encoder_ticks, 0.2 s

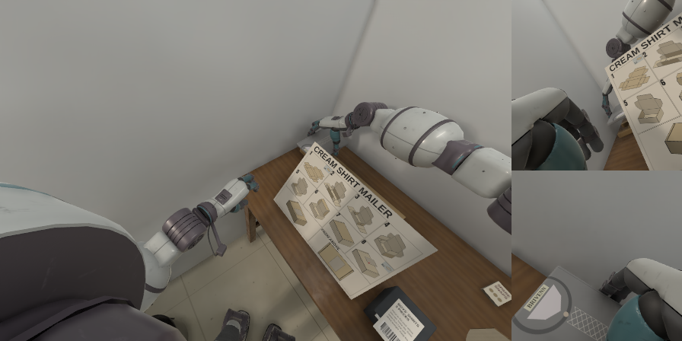R joints 76 28 -88 67 88 -40 -22, 812 -52 94, 0 0 -100, 58 82 0, 119, tips 21 -16 151, 31 135 151, 6 134 153. L joints -24 28 -8 139 5 -29 14, 419 160 147, 54 -18 -82, -78 26 -57, 37, tips 21 -29 153, 30 -87 154, 6 -87 155. Torso joints 564. Base. Camera 104 25 755, 56 20 -81, 33 -94 0
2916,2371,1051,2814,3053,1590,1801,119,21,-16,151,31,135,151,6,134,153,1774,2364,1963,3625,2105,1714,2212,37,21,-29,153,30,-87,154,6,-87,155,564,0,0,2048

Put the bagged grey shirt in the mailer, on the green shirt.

2958,2396,1047,2865,3055,1558,1841,115,19,11,154,30,108,157,6,117,155,1773,2364,1962,3623,2105,1715,2212,37,21,-29,153,29,-87,154,6,-87,155,565,0,0,2048
